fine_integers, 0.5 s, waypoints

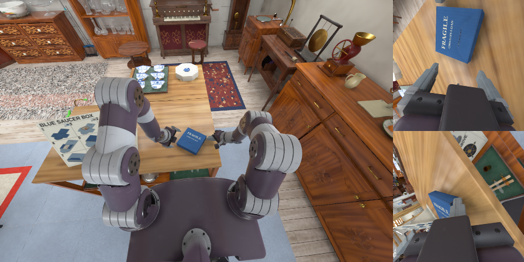R 468 -131 26, 42 58 -69, -41 -56 -72, 0. L 428 95 123, 39 -26 -88, -73 49 -47, 94. Base. Camera 13 -6 814, 55 -4 -83, -8 -100 0
46776,-13144,2633,-22411,7309,-3046,0,42795,9486,12317,-13416,25083,-6283,9368,0,0,0

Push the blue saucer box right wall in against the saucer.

47014,-13177,2198,-22433,7333,-3113,18,43023,9933,12778,-13408,25038,-6270,9368,14,10,4
